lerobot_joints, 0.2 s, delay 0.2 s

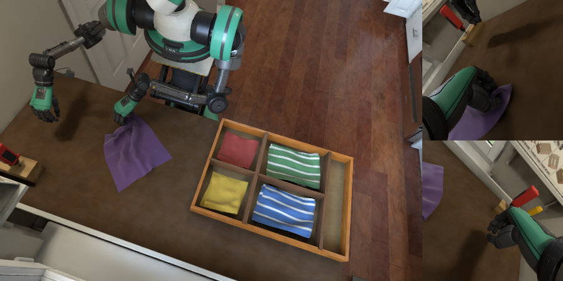R joints 7 47 16 119 52 -76 2, 494 -368 852, 7 1 -100, 98 17 7, 6, tips 15 37 124, 21 58 125, 4 57 125, -12 58 122, -28 60 109. L joints 30 5 -64 113 1 -81 29, 351 -157 759, 3 -3 -100, -76 65 -5, 30, tips 15 -24 124, 21 -69 125, 4 -70 125, -13 -70 122, -28 -72 109. Torso joints 190. Base. Camera 877 340 1764, -47 -8 -88, -29 95 7
{"right_j1.pos": 7.3, "right_j2.pos": 46.8, "right_j3.pos": 16.3, "right_j4.pos": 118.6, "right_j5.pos": 51.9, "right_j6.pos": -75.8, "right_j7.pos": 1.7, "right_grip.pos": 6, "right_thumb_x.pos": 15.3, "right_thumb_y.pos": 36.5, "right_thumb_z.pos": 124.0, "right_index_x.pos": 21.2, "right_index_y.pos": 57.6, "right_index_z.pos": 125.5, "right_middle_x.pos": 4.1, "right_middle_y.pos": 57.4, "right_middle_z.pos": 125.5, "right_ring_x.pos": -12.4, "right_ring_y.pos": 58.1, "right_ring_z.pos": 121.7, "right_little_x.pos": -27.6, "right_little_y.pos": 59.7, "right_little_z.pos": 109.0, "left_j1.pos": 29.8, "left_j2.pos": 4.5, "left_j3.pos": -64.3, "left_j4.pos": 113.4, "left_j5.pos": 1.0, "left_j6.pos": -81.4, "left_j7.pos": 29.0, "left_grip.pos": 31, "left_thumb_x.pos": 14.7, "left_thumb_y.pos": -24.2, "left_thumb_z.pos": 124.3, "left_index_x.pos": 21.0, "left_index_y.pos": -69.1, "left_index_z.pos": 124.8, "left_middle_x.pos": 3.8, "left_middle_y.pos": -69.6, "left_middle_z.pos": 124.9, "left_ring_x.pos": -12.5, "left_ring_y.pos": -69.5, "left_ring_z.pos": 121.7, "left_little_x.pos": -27.5, "left_little_y.pos": -71.7, "left_little_z.pos": 108.8, "t1.pos": 189.7, "forward.pos": 0.0, "left.pos": 0.0, "turn_left.pos": 0.0}

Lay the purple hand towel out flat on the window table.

{"right_j1.pos": 7.3, "right_j2.pos": 46.8, "right_j3.pos": 16.3, "right_j4.pos": 118.6, "right_j5.pos": 51.9, "right_j6.pos": -75.8, "right_j7.pos": 1.7, "right_grip.pos": 6, "right_thumb_x.pos": 15.3, "right_thumb_y.pos": 36.3, "right_thumb_z.pos": 124.1, "right_index_x.pos": 21.2, "right_index_y.pos": 57.7, "right_index_z.pos": 125.5, "right_middle_x.pos": 4.1, "right_middle_y.pos": 57.3, "right_middle_z.pos": 125.5, "right_ring_x.pos": -12.5, "right_ring_y.pos": 58.0, "right_ring_z.pos": 121.7, "right_little_x.pos": -27.6, "right_little_y.pos": 59.7, "right_little_z.pos": 109.0, "left_j1.pos": 28.5, "left_j2.pos": 5.1, "left_j3.pos": -62.6, "left_j4.pos": 120.6, "left_j5.pos": -2.9, "left_j6.pos": -89.9, "left_j7.pos": 33.1, "left_grip.pos": 32, "left_thumb_x.pos": 14.7, "left_thumb_y.pos": -24.3, "left_thumb_z.pos": 124.3, "left_index_x.pos": 21.0, "left_index_y.pos": -69.2, "left_index_z.pos": 124.8, "left_middle_x.pos": 4.5, "left_middle_y.pos": -70.2, "left_middle_z.pos": 125.2, "left_ring_x.pos": -13.0, "left_ring_y.pos": -69.6, "left_ring_z.pos": 121.2, "left_little_x.pos": -27.6, "left_little_y.pos": -71.7, "left_little_z.pos": 108.8, "t1.pos": 189.7, "forward.pos": 0.0, "left.pos": 0.0, "turn_left.pos": 0.0}
